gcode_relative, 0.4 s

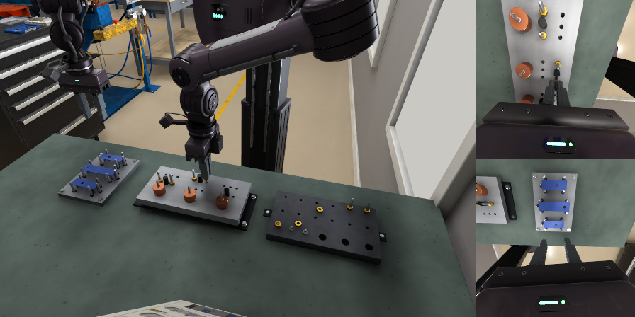R 403 -284 183, 0 0 -100, 34 -94 0, 34. L 362 42 79, 0 0 -100, -97 -23 0, 5. Base. Camera 824 395 571, -69 -38 -61, -49 87 0

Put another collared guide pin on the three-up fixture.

T2 G91 G1 X-0.4 Y0.1 Z-3.0 A0.0 B0.0 C0.0 S0.0
